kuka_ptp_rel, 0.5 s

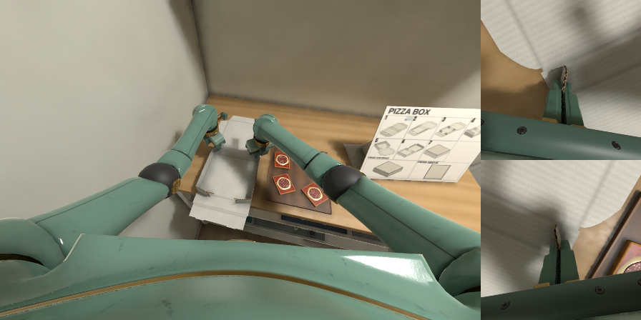R joints 48 3 -55 55 63 -93 43, 524 -50 911, 12 6 -99, 43 -90 0, 3. L joints 43 -5 -12 47 39 -98 -7, 561 134 911, 9 -10 -99, -75 -66 0, 2. Torso joints 487. Base. Camera 97 4 1512, 55 3 -83, 5 -100 0

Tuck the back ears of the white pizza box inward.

R: PTP_REL {A1 0.51, A2 0.48, A3 -1.34, A4 0.15, A5 3.70, A6 0.72, A7 -20.53}
R: GRIP(8.9)
L: PTP_REL {A1 0.40, A2 1.07, A3 -1.99, A4 -0.32, A5 5.48, A6 -2.47, A7 -18.65}
L: GRIP(4.1)
